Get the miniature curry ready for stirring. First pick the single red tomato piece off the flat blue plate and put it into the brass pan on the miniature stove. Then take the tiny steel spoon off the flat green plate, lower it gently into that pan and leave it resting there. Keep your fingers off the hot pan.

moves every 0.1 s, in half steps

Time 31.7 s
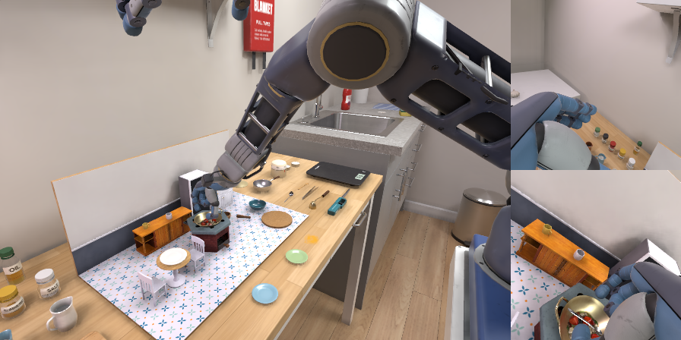C522 R470590399484598486433499574022t513516593i513565594m506537562r492534556e530492334 L487491318452551571583500556081t513510603i518411604m503411605r489410602e606457268

R527420499495500504500t500478509i500517507
R549418498489500510500t501484504i501507501
R573434498488500514500t500492501i501503500
R590454494488498514500t499496500
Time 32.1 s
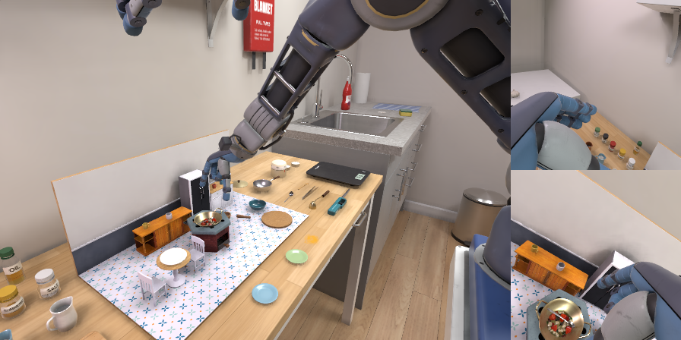C522 R480572399478596481433499575058t514491604i513588604m506537562r492534556e542477336 L487491318452551571583500556081t513510603i518411604m503411605r489410602e606457268

R587468495488498511500
R574478496489500510500
R553484496493500507500
R533490497495500504500
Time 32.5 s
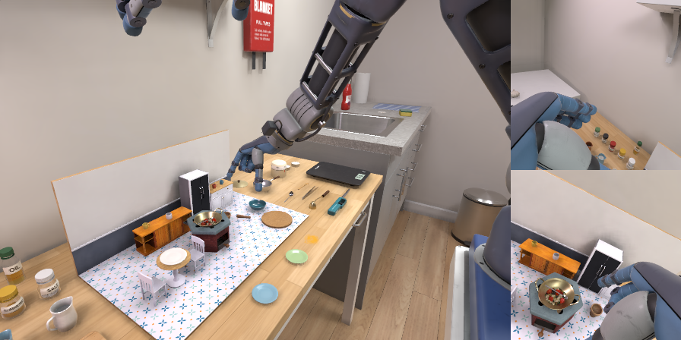C522 R496566398470592474433500574061t512489603i513589604m506537562r492534556e551469338 L487491318452551571583500556081t513510603i518411604m503411605r489410602e606457268

R517494499
R506496499500500500500
hold
hold
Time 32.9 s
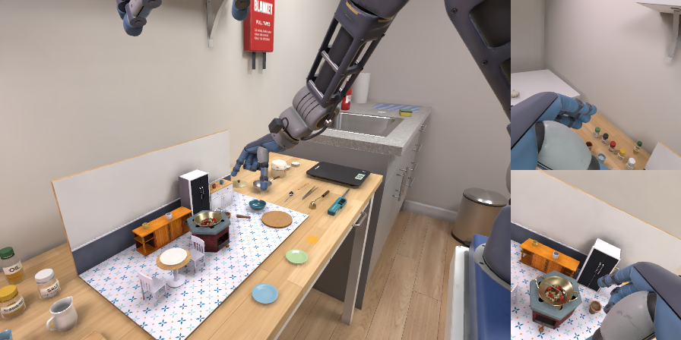C522 R497566398470591473433500574061t512489603i513589604m506537562r492534556e552468339 L487491318452551571583500556081t513510603i518411604m503411605r489410602e606457268

hold
hold
R503498499
hold
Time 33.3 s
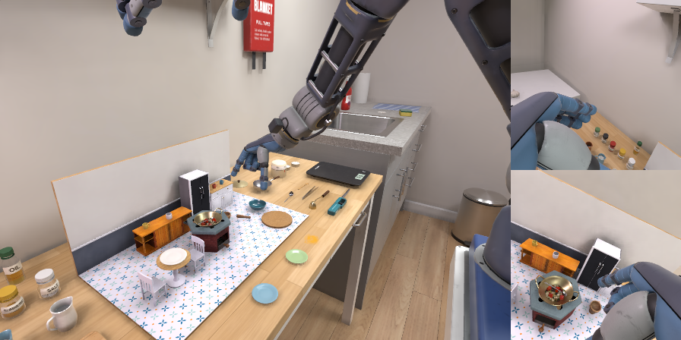C522 R497566398470591473433500574061t512489603i513589604m506537562r492534556e552468339 L487491318452551571583500556081t513510603i518411604m503411605r489410602e606457268

hold
hold
hold
hold
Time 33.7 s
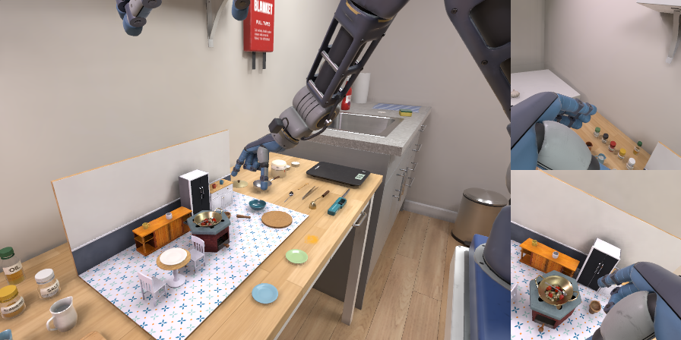C522 R497566398470591473433500574061t512489603i513589604m506537562r492534556e552468339 L487491318452551571583500556081t513510603i518411604m503411605r489410602e606457268

hold
hold
hold
hold
